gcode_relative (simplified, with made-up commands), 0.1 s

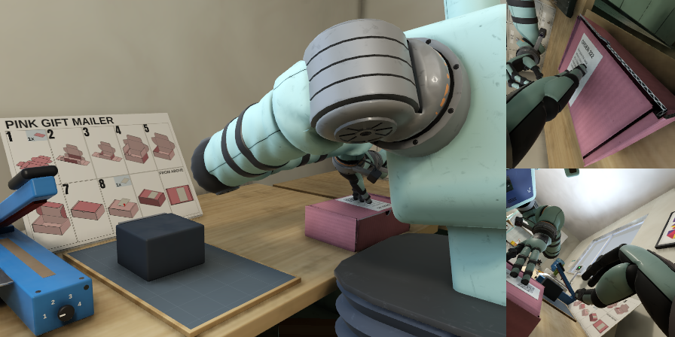R 431 -315 924, -2 88 -47, 7 47 88, 14, tips 12 26 105, 17 53 105, 3 52 105. L 353 -162 868, 36 16 -92, -14 98 11, 26, tips 46 -87 62, 22 -122 80, 4 -129 85. Base. Camera -144 616 1118, 69 -70 -17, -71 -70 1

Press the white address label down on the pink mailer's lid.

T1 G91 G1 X0.3 Y-0.3 Z-0.3 A0.0 B0.0 C0.0 S14.8
T2 G91 G1 X0.0 Y-0.4 Z4.3 A0.0 B0.0 C0.0 S21.1
T2 M100 (index) -0.3 0.5 1.2
